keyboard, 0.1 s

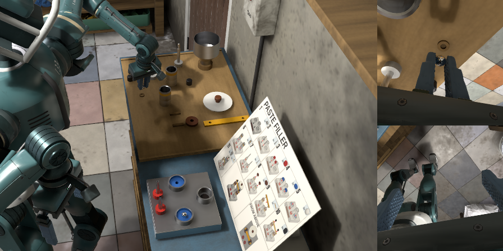R -227 838 567, 0 100 0, -30 0 -95, 110. L -134 1165 1371, -11 98 18, -86 -1 -51, 14. Base. Camera 1227, 2 71 71, 100 -3 0

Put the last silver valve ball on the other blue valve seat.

L> d7 r3 s23 x14
